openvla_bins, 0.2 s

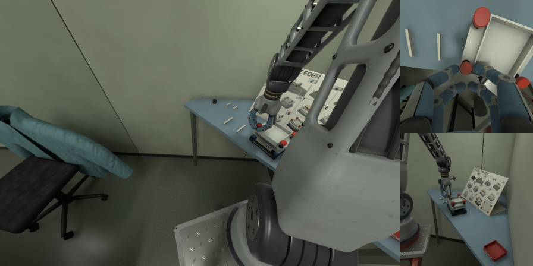R 262 -32 597, 0 69 73, 77 46 -43, 26, tips 18 -21 147, 18 21 147, -18 10 143, -18 -9 143. Base. Camera 527, 0 -69 -73

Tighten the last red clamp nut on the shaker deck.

133 130 126 128 70 67 69 128 127 128 128 129 128 128 134 130 128 122 130 128 128 128
